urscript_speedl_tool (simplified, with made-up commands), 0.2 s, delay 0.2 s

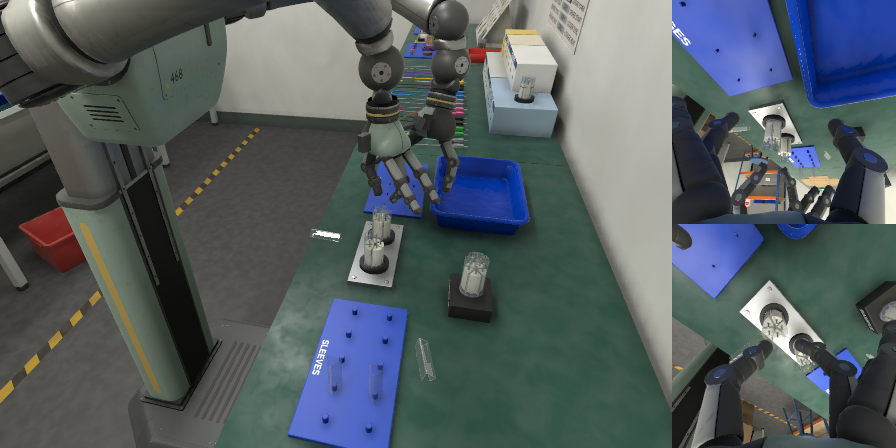R 85 437 720, 6 100 -6, 63 -9 -77, 25, tips 0 -23 145, 23 103 129, 0 20 147, -23 101 131. L 171 462 819, -23 93 -30, 80 0 -60, 105, tips 0 62 145, 23 -102 129, 0 -61 147, -23 -102 129. Base. Camera 568, -2 58 81, 100 3 0

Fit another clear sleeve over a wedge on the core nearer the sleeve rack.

right: speedl(in_tool([0.000, 0.000, 0.000, 0.00, 0.00, 0.00]), a=5)
right: rq_move(205)
right: set_thumb([0.000, 0.000, 0.000])
right: set_index([0.000, 0.000, 0.000])
right: set_middle([0.000, 0.000, 0.000])
right: set_ring([0.000, 0.000, 0.000])
left: speedl(in_tool([0.017, -0.006, -0.007, 0.00, 0.00, 0.00]), a=5)
left: rq_move(41)
left: set_thumb([0.000, 0.000, 0.000])
left: set_index([0.000, 0.000, 0.000])
left: set_middle([0.000, 0.000, 0.000])
left: set_ring([0.000, 0.000, 0.000])
set_base([0.000, -0.015, 0.00])
